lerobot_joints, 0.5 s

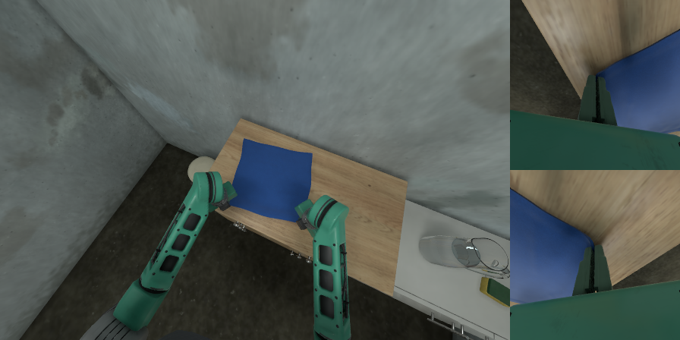R joints -15 -39 62 79 138 124 16, 367 -135 165, 3 3 -100, -69 -72 -4, 3. L joints -10 -47 65 83 141 120 19, 348 164 165, 5 -4 -100, 76 -65 6, 2. Torso joints 445. Base. Head 17 68. Camera 254 17 842, 36 11 -93, 29 -96 0
{"right_j1.pos": -14.5, "right_j2.pos": -39.2, "right_j3.pos": 62.1, "right_j4.pos": 78.8, "right_j5.pos": 138.3, "right_j6.pos": 123.5, "right_j7.pos": 15.8, "right_grip.pos": 3, "left_j1.pos": -10.4, "left_j2.pos": -47.4, "left_j3.pos": 65.2, "left_j4.pos": 82.8, "left_j5.pos": 140.8, "left_j6.pos": 120.3, "left_j7.pos": 19.0, "left_grip.pos": 2, "t1.pos": 444.6, "forward.pos": 0.0, "left.pos": 0.0, "turn_left.pos": 0.0, "pan.pos": 16.9, "tilt.pos": 68.1}

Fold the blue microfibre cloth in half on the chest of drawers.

{"right_j1.pos": -13.7, "right_j2.pos": -24.8, "right_j3.pos": 65.8, "right_j4.pos": 67.2, "right_j5.pos": 126.9, "right_j6.pos": 138.7, "right_j7.pos": 28.1, "right_grip.pos": 5, "left_j1.pos": -9.6, "left_j2.pos": -32.0, "left_j3.pos": 70.2, "left_j4.pos": 69.5, "left_j5.pos": 128.3, "left_j6.pos": 137.0, "left_j7.pos": 31.0, "left_grip.pos": 0, "t1.pos": 444.7, "forward.pos": 0.1, "left.pos": 0.0, "turn_left.pos": 0.0, "pan.pos": 16.9, "tilt.pos": 68.1}
